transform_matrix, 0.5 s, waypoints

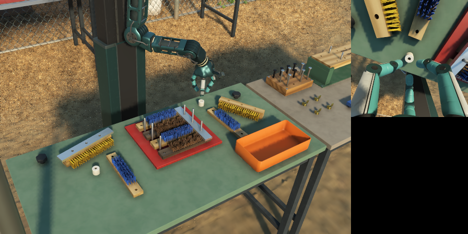R 300 167 84, 0 1 -100, -29 -96 -1, 36, tips 0 -27 152, 23 13 152, -23 13 152. Base. Camera 1287 -924 1044, -58 54 -61, 66 75 4
matrix: 0.958 -0.286 0.004 0.300 -0.286 -0.958 0.007 0.167 0.001 -0.007 -1.000 0.084; gripper: 0.036; thumb: 0.000 -0.027 0.152; index: 0.023 0.013 0.152; middle: -0.023 0.013 0.152
base: 0.000 0.000 0.000

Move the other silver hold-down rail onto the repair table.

matrix: 0.808 -0.590 0.006 0.339 -0.590 -0.807 0.004 0.111 0.002 -0.006 -1.000 0.140; gripper: 0.065; thumb: 0.000 -0.041 0.152; index: 0.035 0.021 0.152; middle: -0.035 0.020 0.152
